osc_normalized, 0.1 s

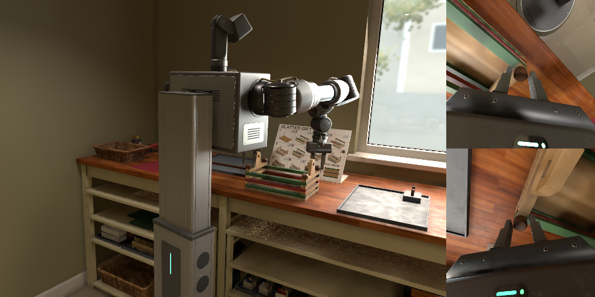R 601 -145 120, 0 0 -100, -71 71 0, 35. L 376 95 122, 0 0 -100, -63 77 0, 35. Base. Camera -904 -900 515, 73 66 -19, 68 -74 3

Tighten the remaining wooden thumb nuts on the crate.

[0.000, 0.000, 0.002, 0.001, 0.000, 0.346, 0.36, 0.001, 0.002, 0.000, 0.000, 0.000, 0.352, 0.36, 0.000, 0.000, 0.000]
